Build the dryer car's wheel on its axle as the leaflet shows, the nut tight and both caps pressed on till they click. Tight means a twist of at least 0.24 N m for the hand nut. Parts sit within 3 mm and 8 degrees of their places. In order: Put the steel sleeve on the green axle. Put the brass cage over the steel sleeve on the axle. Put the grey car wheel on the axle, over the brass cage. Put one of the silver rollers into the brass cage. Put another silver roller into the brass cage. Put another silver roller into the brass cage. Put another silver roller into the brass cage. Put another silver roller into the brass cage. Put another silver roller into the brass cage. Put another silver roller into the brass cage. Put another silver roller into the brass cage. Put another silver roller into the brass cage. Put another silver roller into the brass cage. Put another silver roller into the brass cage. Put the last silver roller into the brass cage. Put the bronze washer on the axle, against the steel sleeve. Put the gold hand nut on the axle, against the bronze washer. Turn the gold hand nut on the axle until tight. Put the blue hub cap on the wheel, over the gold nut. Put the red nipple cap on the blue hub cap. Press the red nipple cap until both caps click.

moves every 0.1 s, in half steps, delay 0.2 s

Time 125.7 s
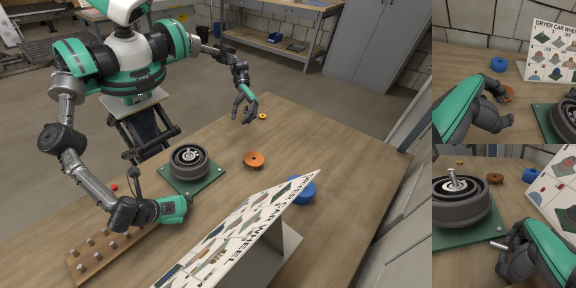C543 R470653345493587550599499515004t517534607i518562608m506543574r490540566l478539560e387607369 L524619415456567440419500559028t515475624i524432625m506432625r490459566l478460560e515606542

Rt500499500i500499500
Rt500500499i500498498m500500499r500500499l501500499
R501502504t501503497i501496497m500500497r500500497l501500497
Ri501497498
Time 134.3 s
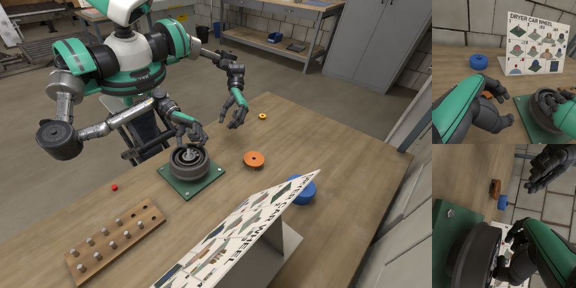C543 R481628383509553415600493507016t517525606i517568607m506543574r490541565l478539559e387605368 L511619409446567449431500572028t515475624i524432625m506432625r490459566l478460560e516611534

R499488502
R499474502
R500454500
R499440497503502499500
R493438487511508497500
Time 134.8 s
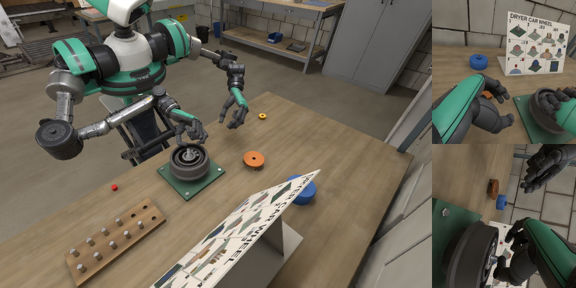C543 R481623383509553415600493507016t517525606i517568607m506543574r490540566l478539559e387604368 L511619409446567449431500572028t515475624i524432625m506432625r490459566l478460560e516611534

R488444477525514495500
R482460463540520494500e480486492
R479476454551526491500e469492492
R475486446555528490500
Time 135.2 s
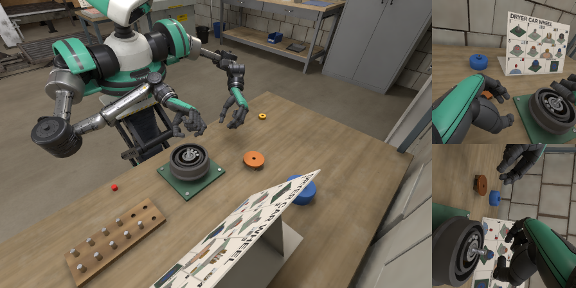C543 R478612378503568427599489494016t517525606i517568607m506543574r490540566l478539559e386600367 L511619409446567449431500572028t515475624i524432625m506432625r490459566l478460560e516611534

R474490448558530489500
R473490445557530491500
R473490445557528491500
R475490446555528490500
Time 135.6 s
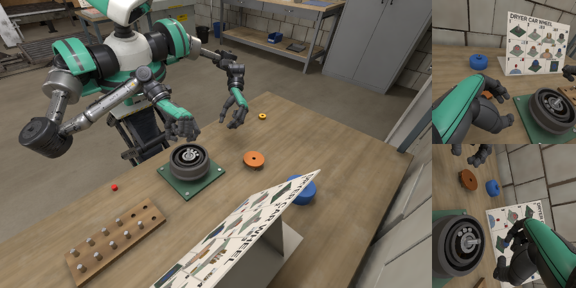C543 R474611370497589455595489472016t517525606i517568607m506543574r490540566l478539559e379600366 L511619409446567449431500572028t515475624i524432625m506432625r490459566l478460560e516611534

R476492450554528490500
R478496457545524491500
R484496465533518494500
R491498481520510496500
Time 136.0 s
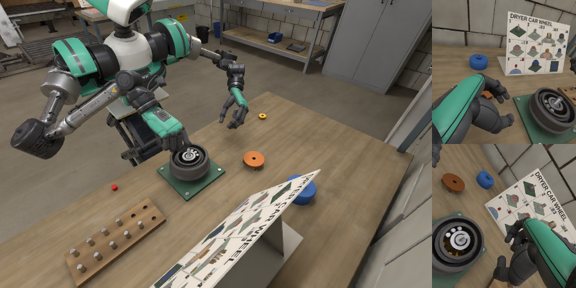C543 R469610361499600491588497452016t517525606i517568607m506543574r490540566l478539559e373601366 L511619409446567449431500572028t515475624i524432625m506432625r490459566l478460560e516611534

hold
hold
R499500502
hold
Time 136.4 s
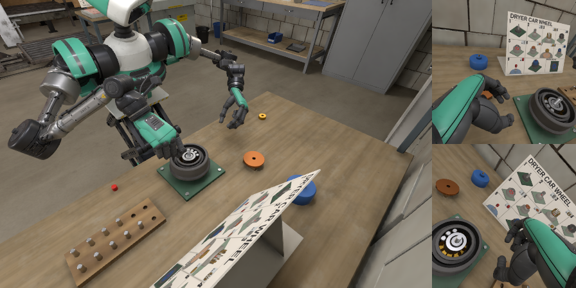C543 R468610359501600500586500448016t517525606i517568607m506543574r490540566l478539559e371602366 L511619409446567449431500572028t515475624i524432625m506432625r490459566l478460560e516611534

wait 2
Rt501498504i499504506m500500504
Rt501489513i500515515m499505521
Rt501476518i502528517m498527543
Rt498469513i504529510m499552545
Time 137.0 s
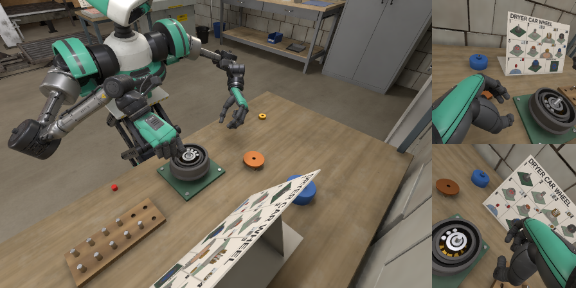C543 R468610359501600500586500448018t517524609i517571611m506543577r490540566l478539559e371602366 L511619409446567449431500572028t515475624i524432625m506432625r490459566l478460560e516611534

Rt499474504i506520502m499555528
Rt498486499i505509499m502538508
Rt499494498m502517499
hold
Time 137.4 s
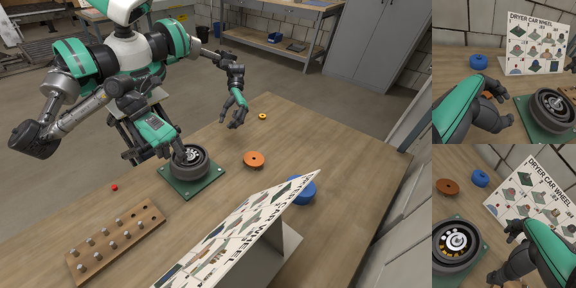C543 R468610359501600500586500448094t517491624i521604625m505596626r490540566l478539559e371602366 L511619409446567449431500572028t515475624i524432625m506432625r490459566l478460560e516611534

hold
Rm500501500
hold
hold
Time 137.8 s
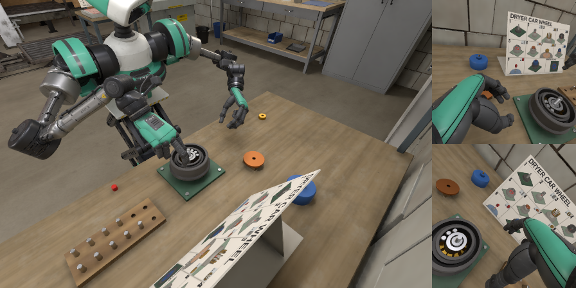C543 R468610359501600500586500448096t516488623i523606624m506606625r490540566l478539559e371602366 L511619409446567449431500572028t515475624i524432625m506432625r490459566l478460560e516611534

hold
R491506482t499511502i500491501m500494500
R478516462t499517502i500486501m500489500
R463530436t500517501i500486500m500488500
R452540418t500512500i501488500m500488500e439496506
R443548400t500511500i500488500m500488500
R437552394t500513500i500487500m500488500
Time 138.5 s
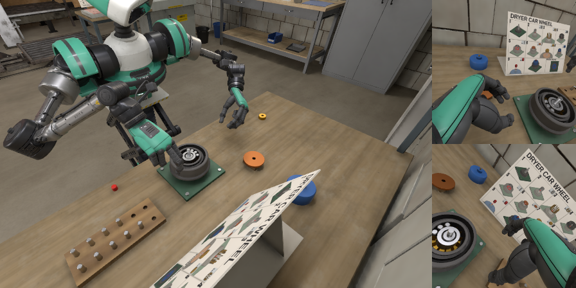C543 R462615348501600500586500448070t515506624i523589625m506593625r490540566l478539559e363602367 L511619409446567449431500572028t515475624i524432625m506432625r490459566l478460560e516611534

R440560397t500514500i500488500m500488500
R447566408t500511500i500488500m500488500
R463572436t500508500i500495500m500488500
R480570462t500502500i500495500m500493500
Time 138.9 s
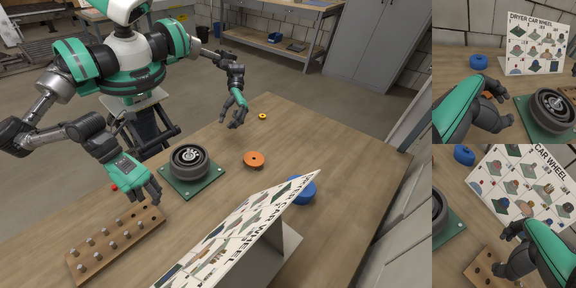C543 R451625329501600501586500448043t515519624i524575625m506580625r490540566l478539559e353602369 L511619409446567449431500572028t515475624i524432625m506432625r490459566l478460560e516611534

R492560485t500502500m500495500
R497546495i500498500m500499500
R500526500t500507498i500497499m500497499r500500498l501501498
Rt500502500i500499500m500499500r500500501l501500500
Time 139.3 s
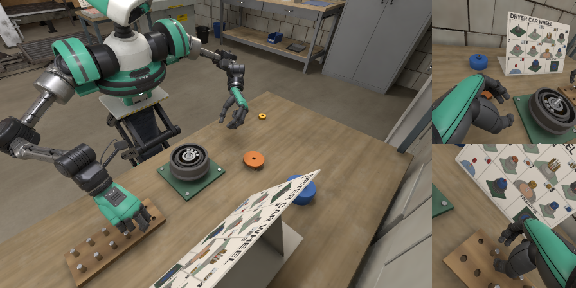C543 R447639322501600500586500448031t515524625i524569625m506570625r490540566l478539559e351605371 L511619409446567449431500572028t515475624i524432625m506432625r490459566l478460560e516611534

Rt500505499i500498500m500497500r500500499
Rt500498500i500501500m500501500r500500501
Rt500497500i500501500m500500501l500500501
Rt500502500i500496500m500496500
R501498504t500503500i500497500
